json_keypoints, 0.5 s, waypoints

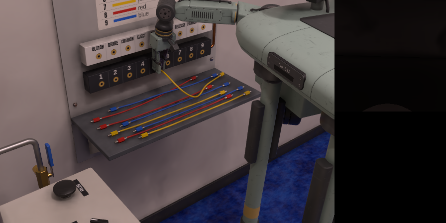R 769 174 937, 19 5 -98, 29 -96 0, 16. Base. Camera -605 657 1637, 80 -30 -53, -35 -94 -1
{"arm": {"points": [746.5, 167.5, 1054.3, 764.0, 190.8, 936.5, 774.2, 156.6, 936.7]}, "base": [0.0, 0.0, 0.000]}

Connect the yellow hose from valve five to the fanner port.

{"arm": {"points": [743.5, 166.6, 1054.1, 759.9, 197.3, 936.5, 774.4, 148.8, 936.8]}, "base": [0.3, 0.1, 0.000]}
